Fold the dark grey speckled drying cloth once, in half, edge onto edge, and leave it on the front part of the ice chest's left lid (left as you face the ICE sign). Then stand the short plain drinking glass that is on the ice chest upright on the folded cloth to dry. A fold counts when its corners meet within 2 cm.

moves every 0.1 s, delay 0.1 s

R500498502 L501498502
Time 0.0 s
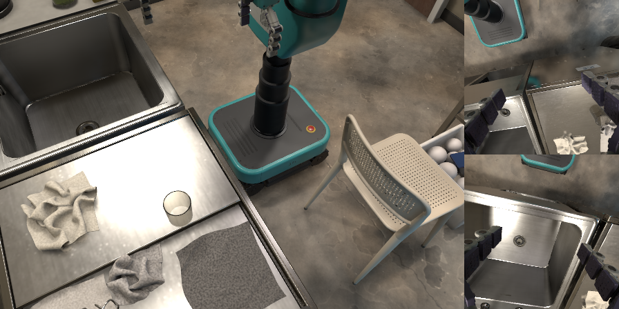C556 R441663484500600500547500412116e499553557 L522645432500600500547500412116e571542517

R501501501 L501501502
R501507501e499509499 L501507502e499508498
R501516501e499518499 L500516501e499517498
R500525502e498526499 L500525501e499525497
R500529502e498529498 L500529501e498527497
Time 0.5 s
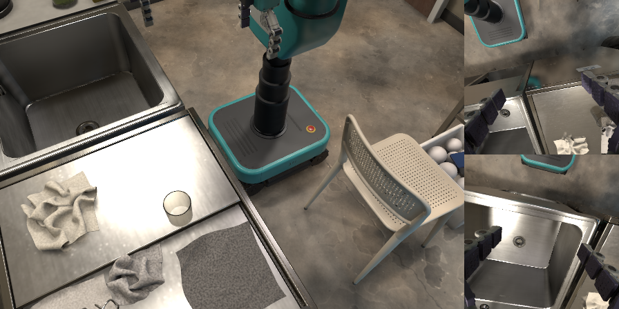C556 R441666484500600500547500412116e499555557 L522648432500600500547500412116e571544516

R500529502e498529498 L500528502e498527497
R501527501e498528498 L501526502e499527498
R501525501e499527499 L501525502e499526499
R501524501e499526499 L501524502e499526499
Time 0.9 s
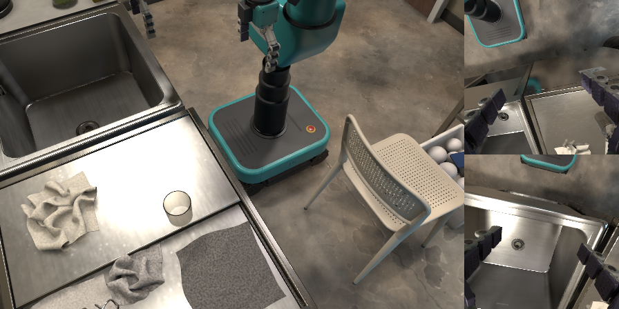C556 R441676484500600500547500412116e499565556 L522658432500600500547500412116e570554516

R500522501e499526500 L500522501e500525499
R500517501e501524502 L500517501e501526502
R500509502e501516502 Le501518502
hold
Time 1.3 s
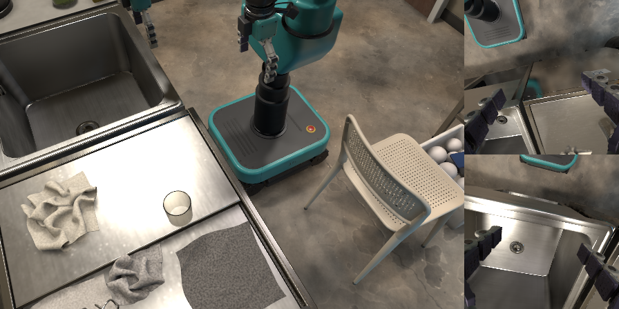C556 R441684484500600500547500412116e499574556 L522667432500600500547500412116e570563516

R501499502
hold
hold
hold
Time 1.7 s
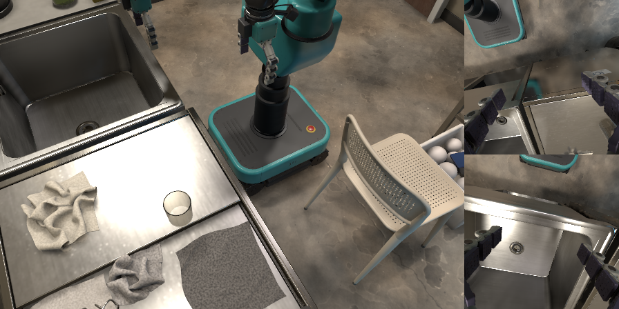C556 R441685484500600500547500412116e499576557 L522667432500600500547500412116e571565517

L494502490499498501489
L486505476497495503500
L475509458496491504500
L468512446495488505500
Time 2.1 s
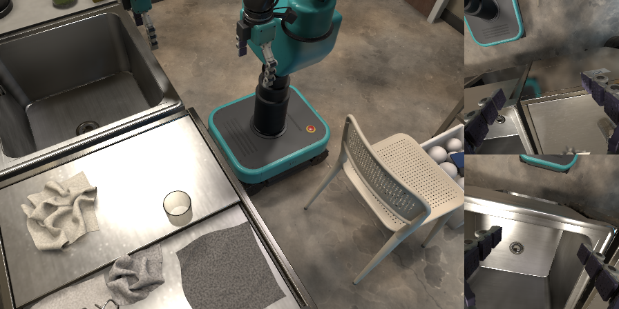C556 R441685484500600500547500412116e499576557 L520668429499600499549500413116e569565513

L464513438494487506500
L463513435493486507500
L463513435493486507500
L463513435492486507500
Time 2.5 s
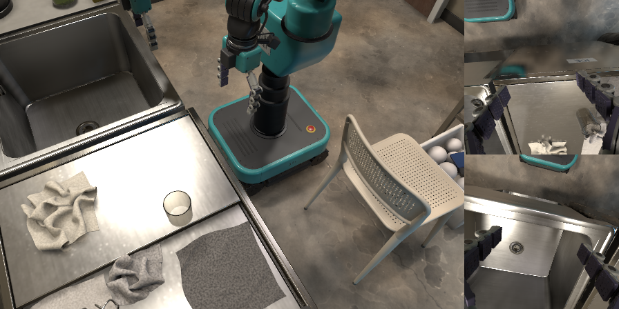C556 R441686484500600500547500412116e499576557 L510673411494600494560499420105e559566496

L462514435492486507500
L462514434492486507500
L462513434493486507500
L463513435493487507500
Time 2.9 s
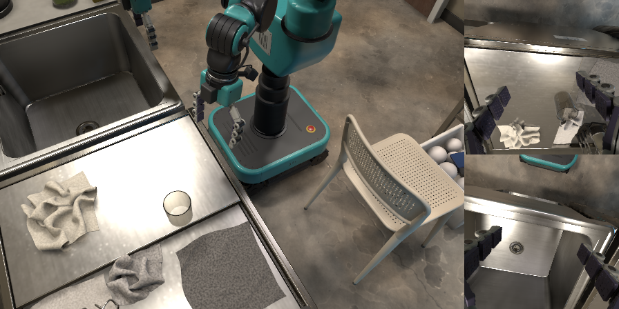C556 R441686484500600500547500412116e499575557 L495679385488598484574498433105e550573479

L465512439493487507500
L468511444493488506500
L475507457494491505500
L482504470495494503500
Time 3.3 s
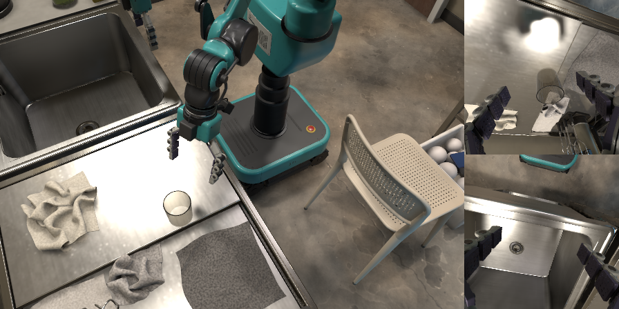C556 R441686484500600500547500412116e499575557 L483684363484596475584500445105e541583465

L491500485497497502500
hold
hold
hold
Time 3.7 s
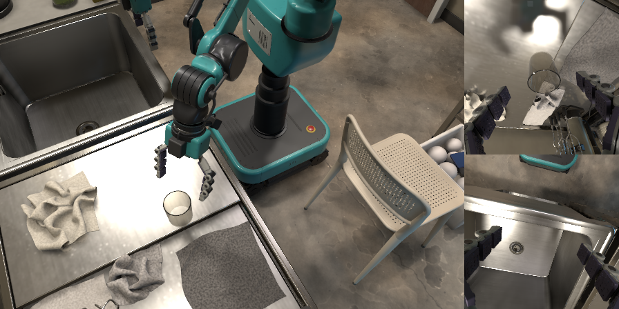C556 R441686484500600500547500412116e499575557 L478686355483594471587500450105e538588460

hold
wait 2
L501496503
hold
hold
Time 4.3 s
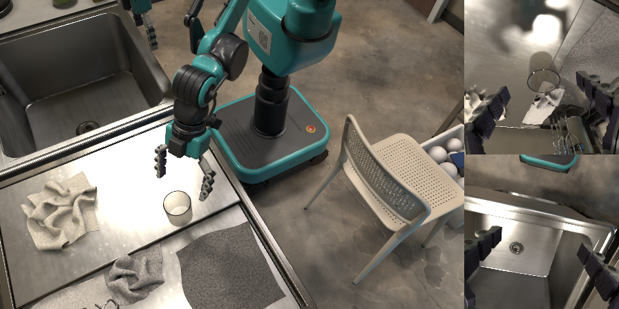C556 R441686484500600500547500412116e499575557 L478686355483594470587500450105e538588460

hold
hold
L497512495
L494527489
L491539484
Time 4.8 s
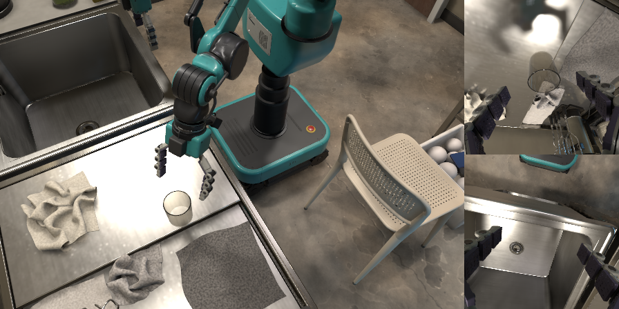C556 R441686484500600500547500412116e499575557 L478686355483594470587500450105e538588460

L492541484
L493536488
L495529492
L497517496
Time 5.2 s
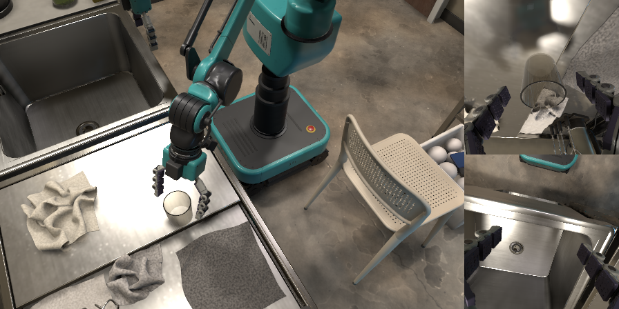C556 R441686484500600500547500412116e499575557 L476699350483594470587500450105e534598452

hold
hold
L500498501500499500460
L500498501500499500460
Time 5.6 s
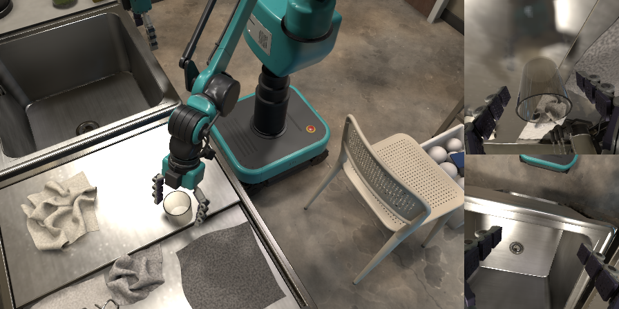C556 R441686484500600500547500412116e499575557 L474705348483594470587500450105e533601450

L500498501500500500460
hold
L501498502500500500460
L501498502500500500484
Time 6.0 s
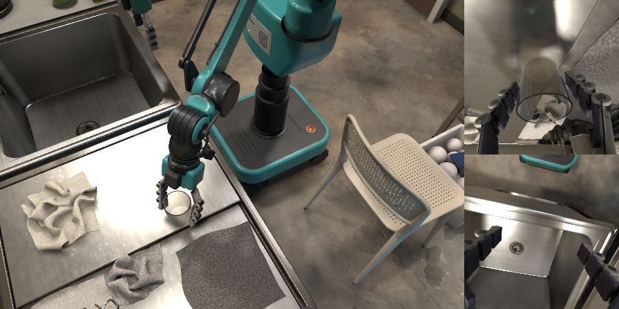C556 R441686484500600500547500412116e499575557 L474705348483594470587500450079e533601450

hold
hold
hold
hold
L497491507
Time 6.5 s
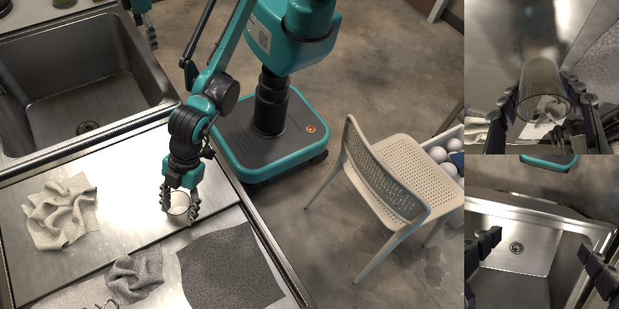C556 R441686484500600500547500412116e499575557 L474705348483594470587500450061e533601450

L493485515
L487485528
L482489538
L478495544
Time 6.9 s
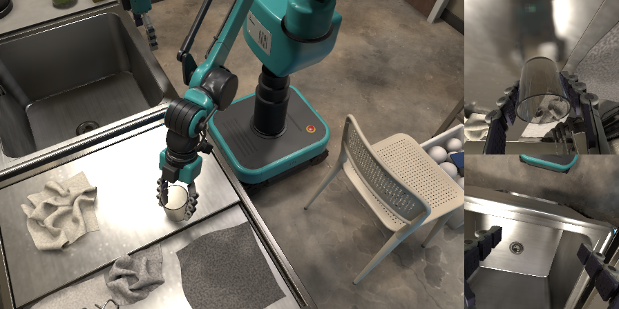C556 R441686484500600500547500412116e499575557 L472702352483594471587500450062e532598453

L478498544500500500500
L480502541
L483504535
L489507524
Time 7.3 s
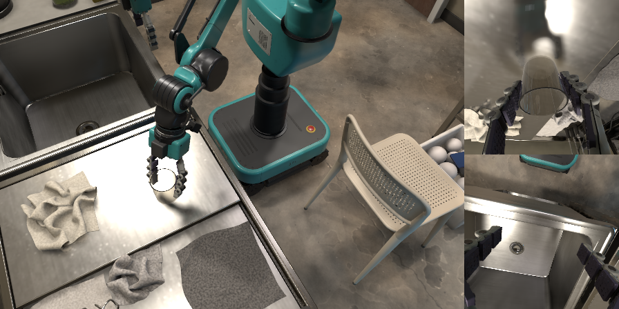C556 R441686484500600500547500412116e499575557 L465702366483594470587500451063e530593460

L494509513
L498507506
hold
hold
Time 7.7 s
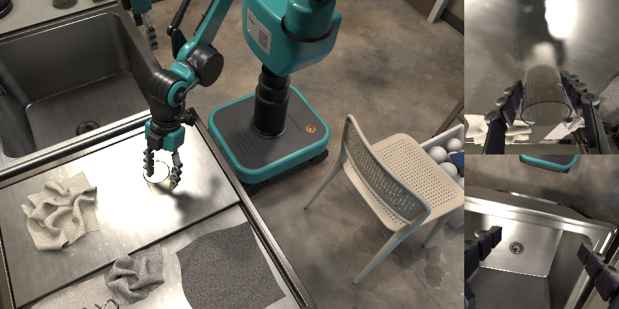C556 R441686484500600500547500412116e499575557 L462705372483594470587500451062e528593461

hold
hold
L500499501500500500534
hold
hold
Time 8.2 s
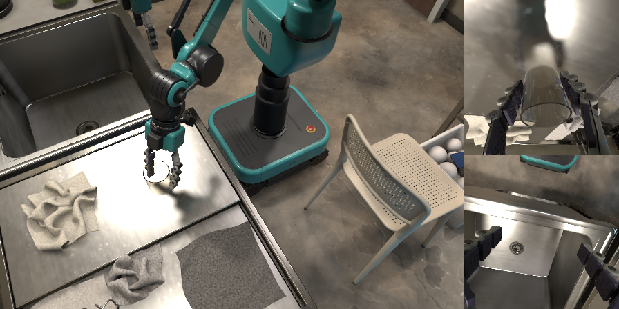C556 R441686484500600500547500412116e499575557 L462705373483594470587500450061e528593461

hold
hold
hold
L501495502
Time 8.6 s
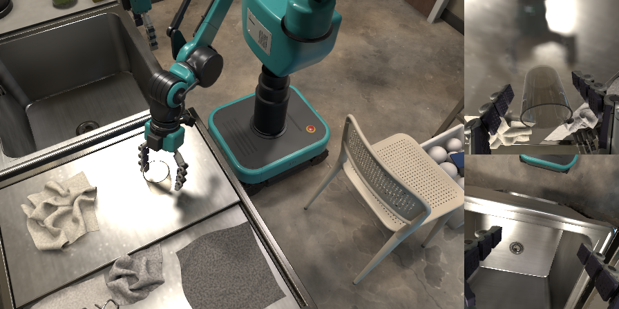C556 R441686484500600500547500412116e499575557 L462706373483594470587500450095e528593461

L503482506
L506467510
L511452514
L517447511500501501465
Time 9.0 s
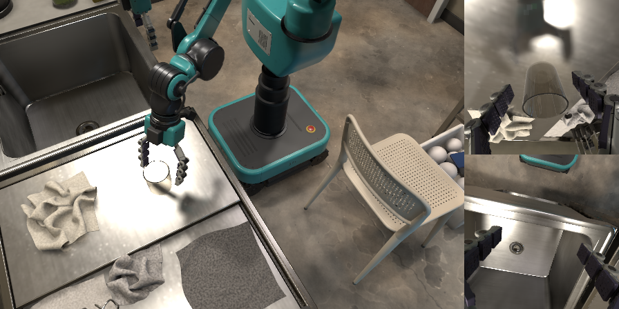C556 R441686484500600500547500412116e499575557 L462701374483594470587500451095e529590463

L529456493499503501500
L541471471498505502500
L550485453497507502500
L553494445497508502465
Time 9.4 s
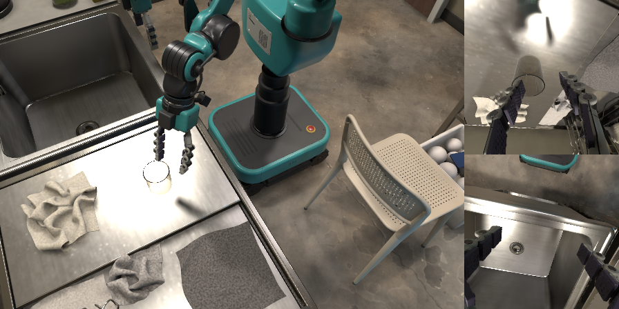C556 R441686484500600500547500412116e499575557 L473686371481593470585500447060e538582469

L554499444497508502500
L554503444497508502500
L554508445497507502500
L554512445497507502500
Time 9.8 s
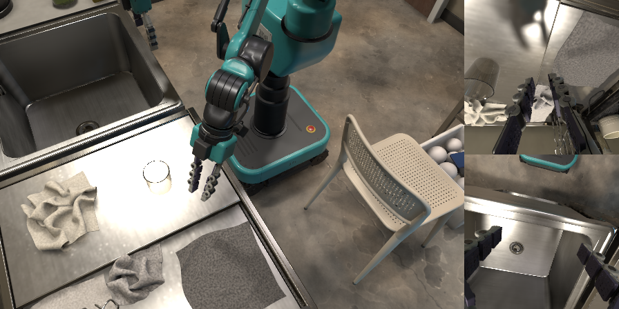C556 R441686484500600500547500412116e499575557 L491686351475592469579501439025e545585460

L554515445497507502500
L553515445497508502500
L553515445497508502500
L553516446497507502500
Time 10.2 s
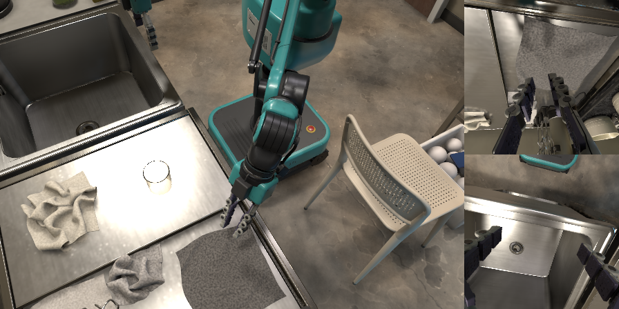C556 R441686484500600500547500412116e499575557 L510692331470591470573501432025e551594448

L552516447497507502500
L549515450497507502500
L540511459497506501500
L530508471497504501500
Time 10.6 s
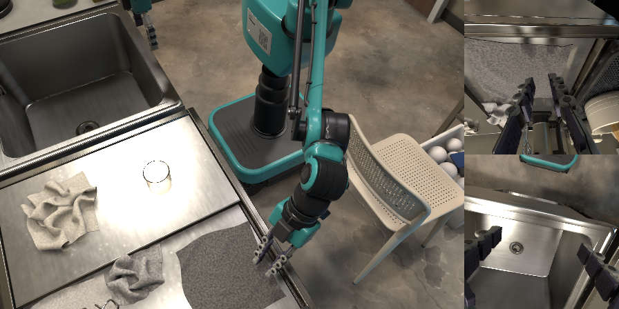C556 R441686484500600500547500412116e499575557 L527698313465589470567501425025e559610435

L517503485
hold
L501498500
hold
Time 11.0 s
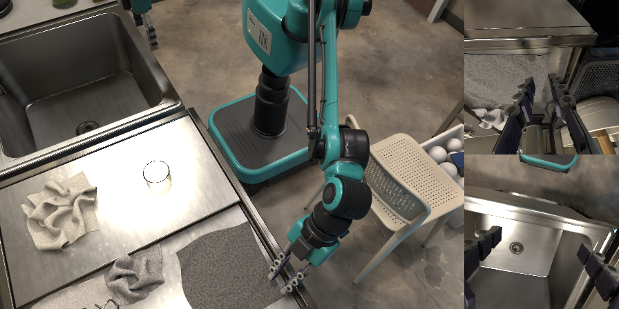C556 R441686484500600500547500412116e499575557 L534700307464588470565500424025e563619430

hold
hold
hold
L500506499
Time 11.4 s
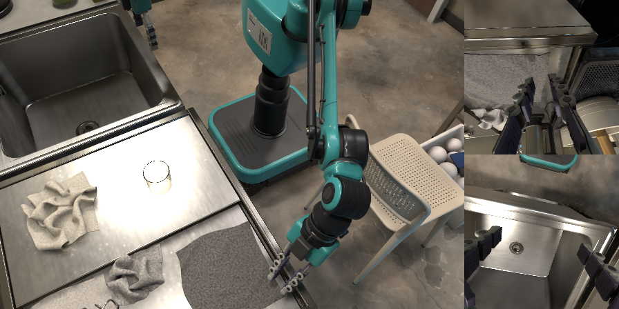C556 R441686484500600500547500412116e499575557 L533700307464588469565500424025e563619430

L499515498
L499525496
L499528496
L499524498
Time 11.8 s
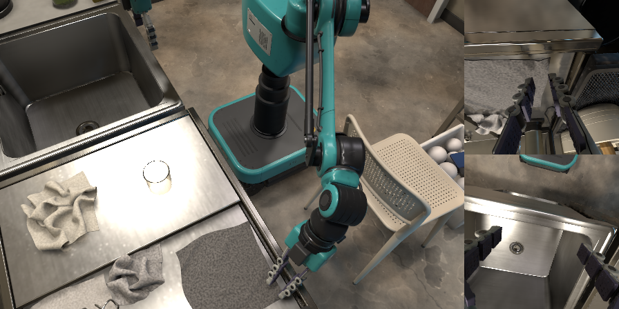C556 R441686484500600500547500412116e499575557 L533706305464588469565500424025e563623429

L500518500
L500510502
L501504502500500500490
L501501501
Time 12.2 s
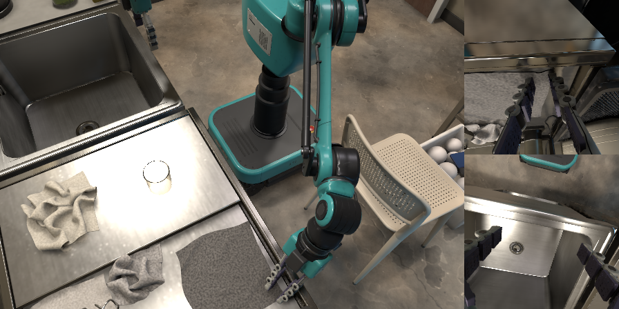C556 R441686484500600500547500412116e499575557 L533713305464588469565500424025e563628427

L501501501501500500490
L501502501
L500502500500500499493
L500502501500500499493
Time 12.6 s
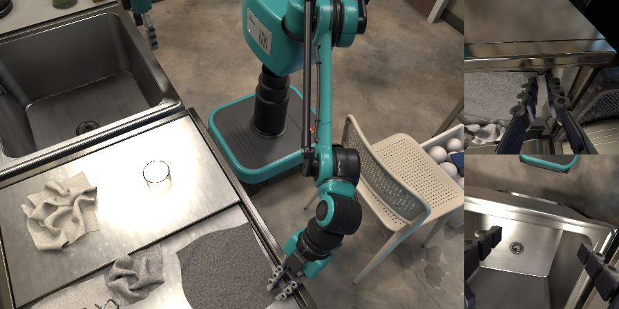C556 R441686484500600500547500412116e499575557 L533713305464588470565501424011e563629427

L500501500500500500495
L500501501500500500500
hold
hold
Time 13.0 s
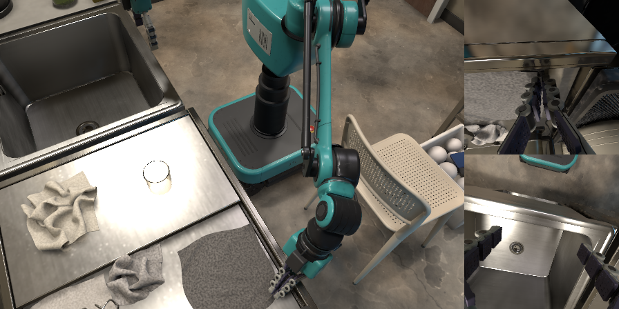C556 R441686484500600500547500412116e499575557 L533713305464588470565500424003e563630427

hold
hold
L498489505501503499500
L496477509502507497500
L492462517501510495500
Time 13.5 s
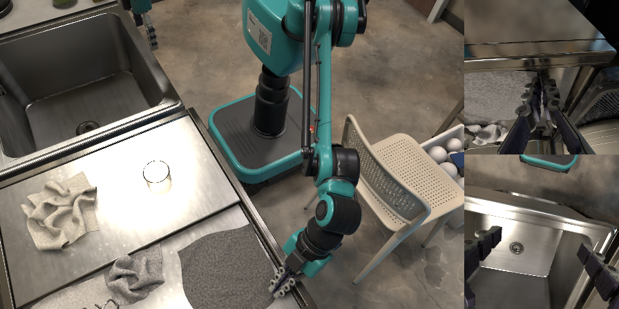C556 R441686484500600500547500412116e499576557 L533712305464589471564500423003e563629427

L489455525500511493500
L485455534497508491500
L482461540494504488500
L478474546491500487500
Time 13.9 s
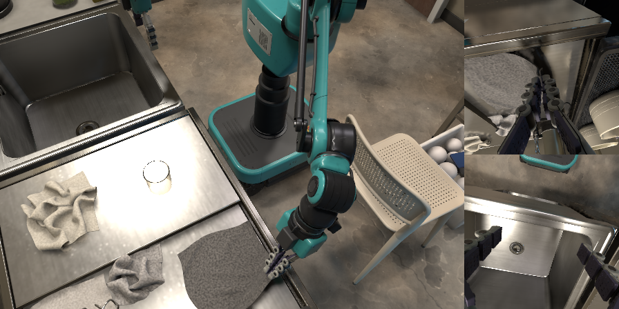C556 R441686484500600500547500412116e499575557 L528699314469591474554494416003e560616432

L477486550488498486500
L478501550485495487500
L480512547484494488500
L482519542485494489500
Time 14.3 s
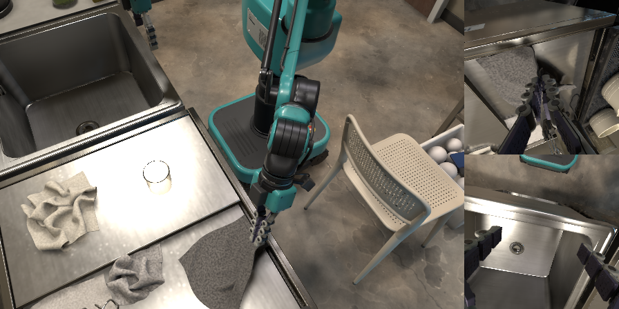C556 R441686484500600500547500412116e499575557 L521695330484590459555473421003e554595447

L483521538488495488500
L486520531492496488500
L489516524495497489500
L493510514498498493500
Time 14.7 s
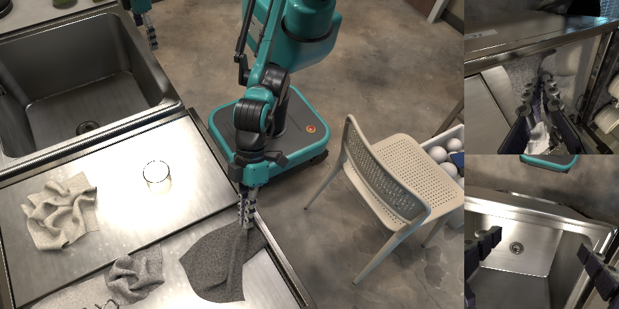C556 R441686484500600500547500412116e499575557 L515703342499584446554455429003e547590454

hold
L500499503500499499500
hold
hold
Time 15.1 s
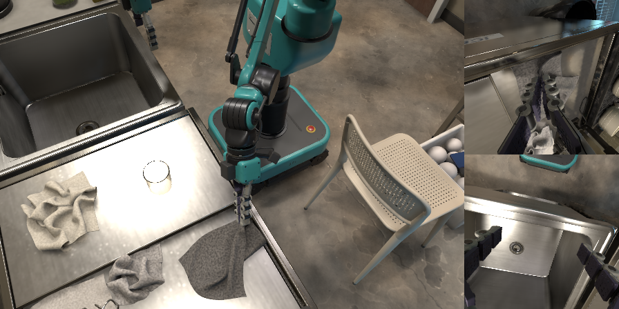C556 R441686484500600500547500412116e499575557 L514705344504584445553452430003e543591454

L500498501
L500499501
L499504504
L499509506
L498513506
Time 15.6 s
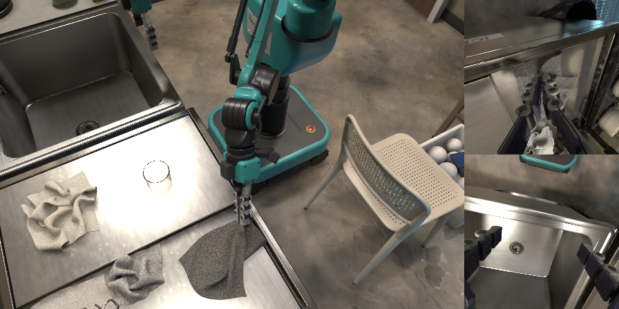C556 R441686484500600500547500412116e499575557 L513705345504584445553452430003e543591454

L499513504500500500517
L500509502
hold
hold
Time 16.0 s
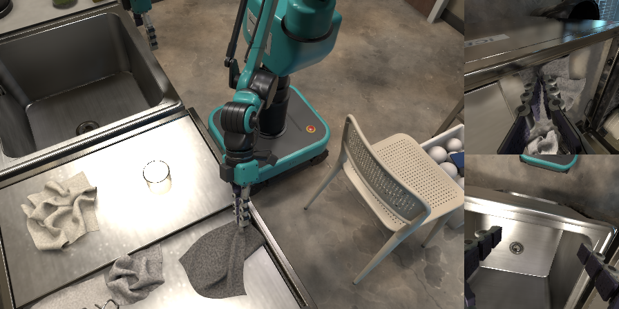C556 R441686484500600500547500412116e499575557 L513710346504584445553452430010e542593452

L500496502500500500505
L500484502
L499472501500499501500
L499464491501493505500
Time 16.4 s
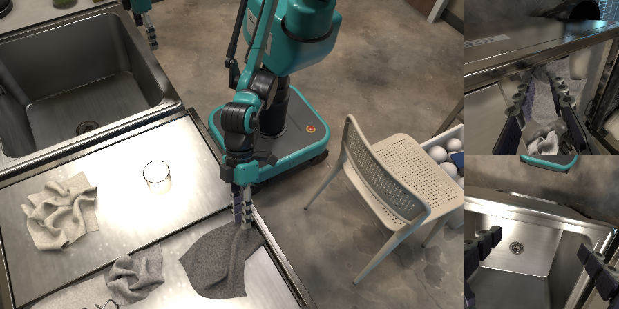C556 R441686484500600500547500412116e499575557 L513710346504584445553452430025e542593453

L498467478502486510500
L498478462503479515500
L497490453503474519500
L498497448503472520500
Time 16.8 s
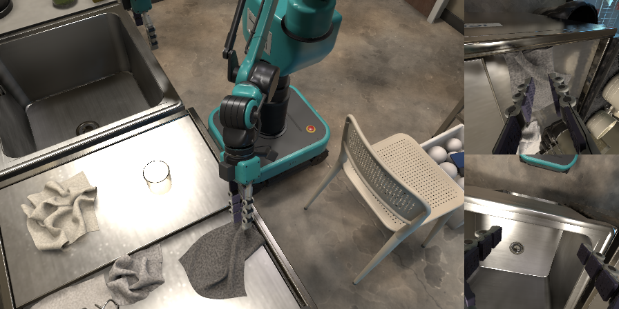C556 R441685484500600500547500412116e499575557 L512699340503585448566459437025e544591454

L498500448502472521500
L499499448502472521500
L499500449502472521500
L499499455502475518500
